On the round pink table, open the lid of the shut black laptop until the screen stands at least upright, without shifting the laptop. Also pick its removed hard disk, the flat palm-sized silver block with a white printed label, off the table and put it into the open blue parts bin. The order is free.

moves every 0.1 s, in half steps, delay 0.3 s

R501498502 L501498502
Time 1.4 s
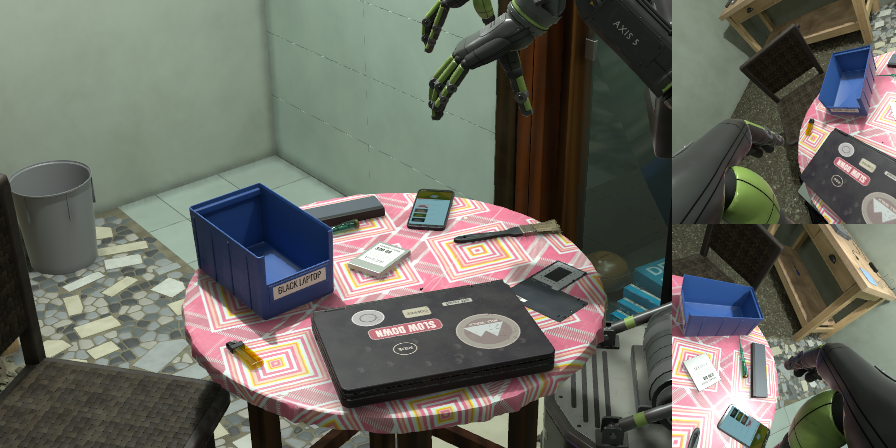C528 R543663708500600500401500517096t515488623i521606624m504606625r487607622l472604602e579630778 L539649607500600500599500483096t515512623i521394624m504394625r487393622l472396602e615648577

hold
L500500500
L497504499503498501500
L494510499504498500500
L492516495504496500500
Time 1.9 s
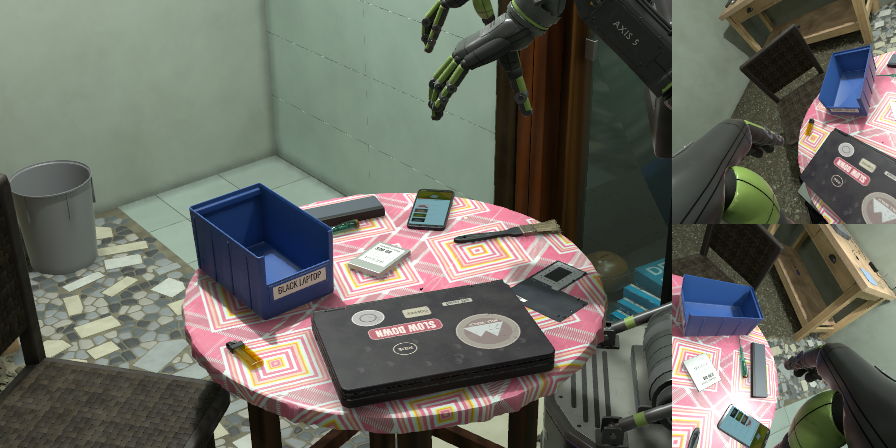C528 R543663708500600500401500517096t515488623i521606624m504606625r487607622l472604602e579630778 L539650607500600500599500483096t515512623i521394624m504394625r487393622l472396602e615648577

L490520495504496500500e502516496
L486526497507496500500e502516496
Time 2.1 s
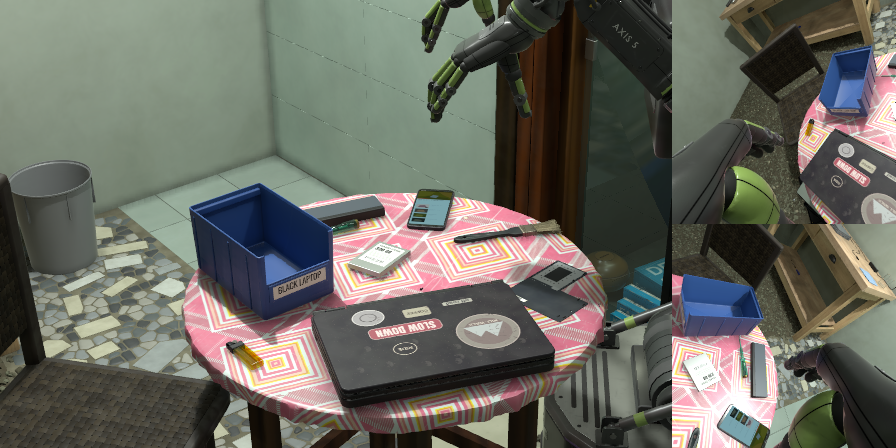C528 R543663708500600500401500517096t515488623i521606624m504606625r487607622l472604602e579630778 L539651607500600502599500484096t515512623i521394624m504394625r487393622l472396602e615650576

L483530496509496499500e501522497
L481536496511494498500e496528498
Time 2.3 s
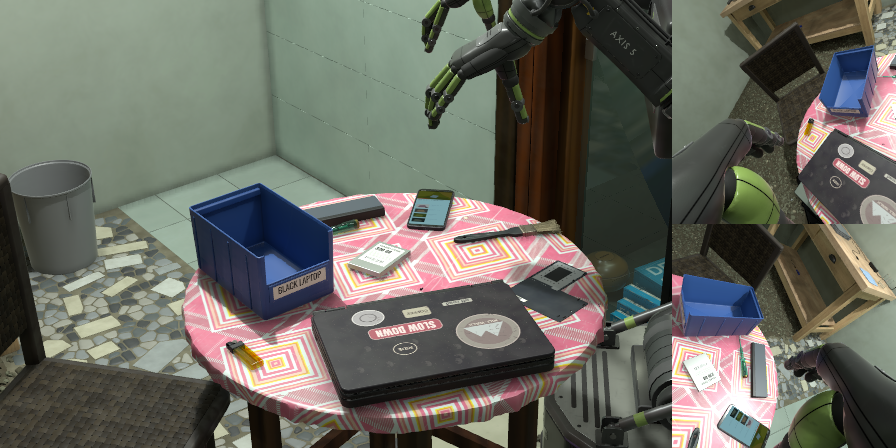C528 R543663708500600500401500517096t515488623i521606624m504606625r487607622l472604602e579630778 L537653606500600504599500486096t515512623i521394624m504394625r487393622l472396602e615651576

L477542498512494497500e493532497
L475544502512494500500e492534498
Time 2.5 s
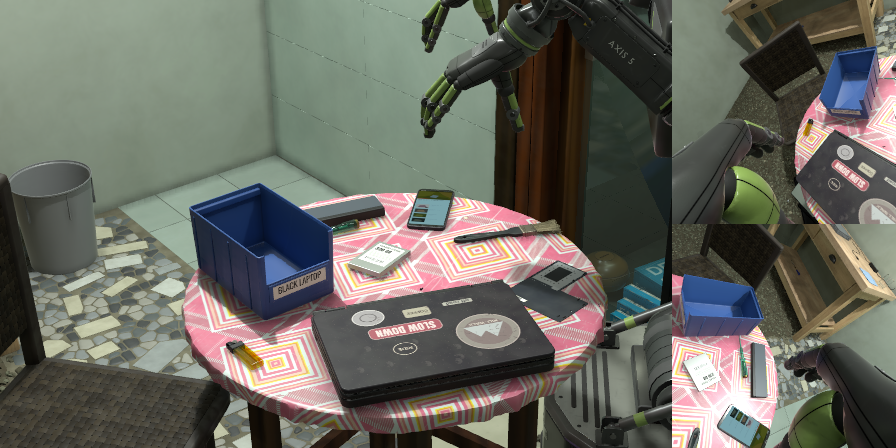C528 R543663708500600500401500517096t515488623i521606624m504606625r487607622l472604602e579630778 L535657606500600507599500487096t515512623i521394624m504394625r487393622l472396602e615653576

L472552508512496500500e490538499
L471556514512496497500e488538500
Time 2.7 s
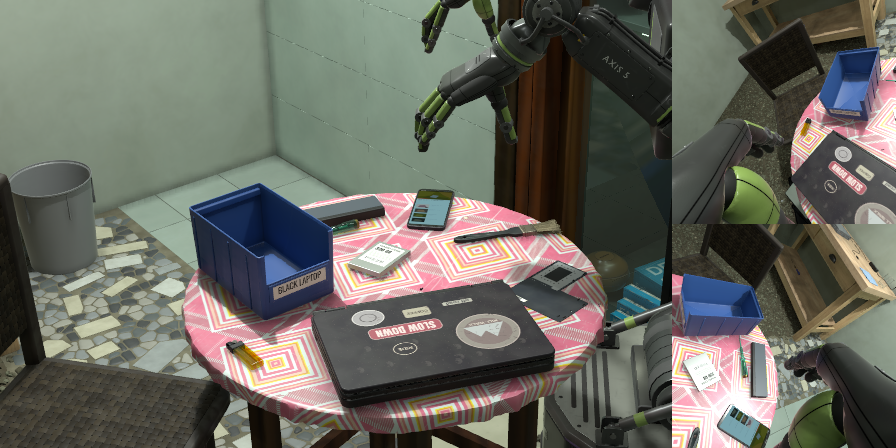C528 R543663708500600500401500517096t515488623i521606624m504606625r487607622l472604602e579630778 L533661605502599512599500489096t515512623i521394624m504394625r487393622l472396602e615656576

Re499492498 L468558517512496497500e482538502
Re501498497 L465562527512498497500e477544505
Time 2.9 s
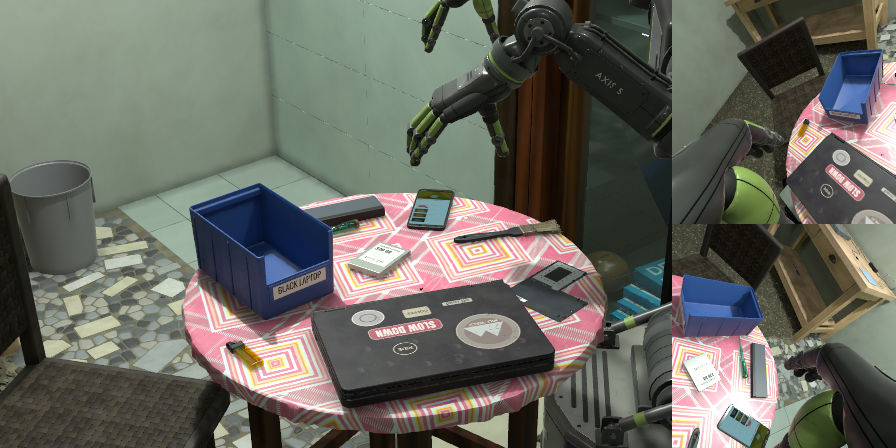C528 R543663708500600500401500517096t515488623i521606624m504606625r487607622l472604602e579631778 L530667606502599516600500491096t515512623i521394624m504394625r487393622l472396602e614660575

L462564538515500498500e474544507
L462562545513502499500e473538510
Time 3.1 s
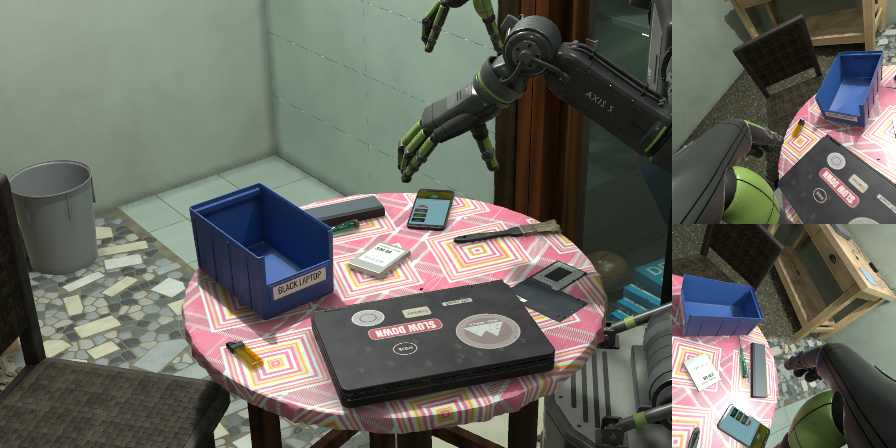C528 R543663708500600500401500517096t515488623i521606624m504606625r487607622l472604602e579630778 L527674608503598521600499493096t515512623i521394624m504394625r487393622l472396602e612663576

L462564552512502497500e470534512
L461564562511504498500e466528514
